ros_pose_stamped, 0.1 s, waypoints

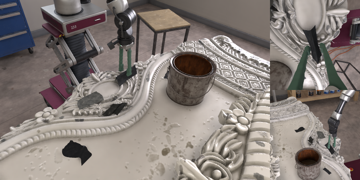R 563 -18 785, 0 -1 -100, -100 -7 1, 37. Camera 1153 -535 1370, -52 52 -67, 69 73 3
pose: {position: {x: 0.5628, y: -0.0182, z: 0.7847}, orientation: {x: 0.732, y: -0.681, z: 0.001, w: 0.004}}
gripper: {position: 0.0368}

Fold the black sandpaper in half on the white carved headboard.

pose: {position: {x: 0.5628, y: -0.0180, z: 0.7853}, orientation: {x: 0.734, y: -0.679, z: 0.002, w: 0.005}}
gripper: {position: 0.0324}
